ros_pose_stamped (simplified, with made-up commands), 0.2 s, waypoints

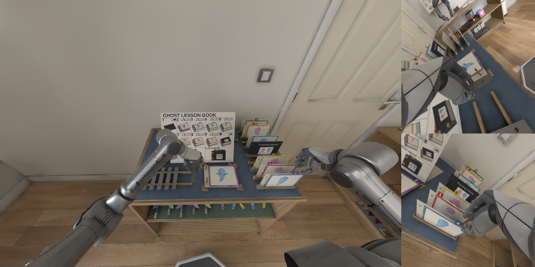R 373 -518 976, 0 0 -100, 98 -19 0, 18, tips 16 34 134, 25 67 136, 7 68 136, -11 69 131. L 524 -66 883, 0 0 -100, 17 99 1, 17, tips 16 -34 134, 26 -66 136, 7 -67 135, -11 -46 60. Base. Head -12 41. Camera 136 -20 1476, 73 -15 -66, -20 -98 0
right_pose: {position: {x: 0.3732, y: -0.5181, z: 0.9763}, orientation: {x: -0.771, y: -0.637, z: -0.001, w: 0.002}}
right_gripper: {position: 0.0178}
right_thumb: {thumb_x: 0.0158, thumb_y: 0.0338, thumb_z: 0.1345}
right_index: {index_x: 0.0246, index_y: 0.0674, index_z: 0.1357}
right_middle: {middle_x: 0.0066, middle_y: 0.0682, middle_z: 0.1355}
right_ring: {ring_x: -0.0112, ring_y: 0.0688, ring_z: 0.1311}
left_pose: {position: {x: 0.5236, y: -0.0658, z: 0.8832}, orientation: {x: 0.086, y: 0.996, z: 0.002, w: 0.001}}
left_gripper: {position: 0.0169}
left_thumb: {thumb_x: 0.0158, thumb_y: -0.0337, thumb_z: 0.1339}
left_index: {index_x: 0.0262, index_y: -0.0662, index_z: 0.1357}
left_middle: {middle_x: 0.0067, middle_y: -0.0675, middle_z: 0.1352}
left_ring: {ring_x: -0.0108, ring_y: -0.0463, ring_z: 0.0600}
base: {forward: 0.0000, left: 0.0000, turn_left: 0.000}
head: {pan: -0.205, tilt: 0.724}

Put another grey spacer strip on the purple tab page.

right_pose: {position: {x: 0.3730, y: -0.5180, z: 0.9765}, orientation: {x: -0.771, y: -0.637, z: -0.001, w: 0.002}}
right_gripper: {position: 0.0179}
right_thumb: {thumb_x: 0.0153, thumb_y: 0.0336, thumb_z: 0.1345}
right_index: {index_x: 0.0246, index_y: 0.0676, index_z: 0.1357}
right_middle: {middle_x: 0.0066, middle_y: 0.0682, middle_z: 0.1350}
right_ring: {ring_x: -0.0113, ring_y: 0.0693, ring_z: 0.1312}
left_pose: {position: {x: 0.5217, y: -0.0906, z: 0.8846}, orientation: {x: 0.091, y: 0.996, z: 0.000, w: 0.003}}
left_gripper: {position: 0.0027}
left_thumb: {thumb_x: 0.0165, thumb_y: -0.0427, thumb_z: 0.1317}
left_index: {index_x: 0.0247, index_y: -0.0617, index_z: 0.1341}
left_middle: {middle_x: 0.0061, middle_y: -0.0643, middle_z: 0.1335}
left_ring: {ring_x: -0.0108, ring_y: -0.0462, ring_z: 0.0602}
base: {forward: 0.0006, left: -0.0007, turn_left: 0.001}
